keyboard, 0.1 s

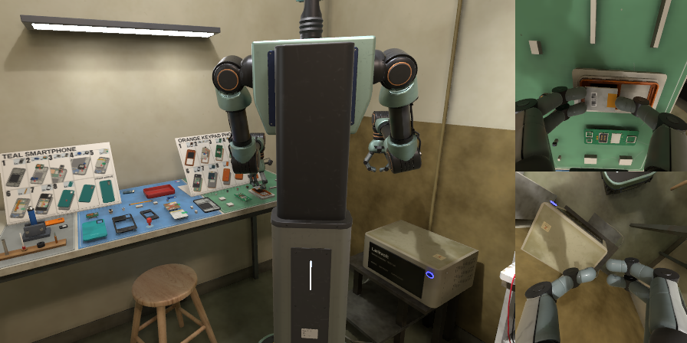R 526 395 1331, 0 100 0, -95 0 32, 13, tips 0 -15 130, 12 14 130, -12 15 131. L -10 485 1415, 0 100 0, 50 0 -86, 36, tips 0 27 129, 12 -26 131, -12 -26 131. Base. Camera 511, -1 27 96, 100 3 0

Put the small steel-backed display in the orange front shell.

L> f1 s1 x15
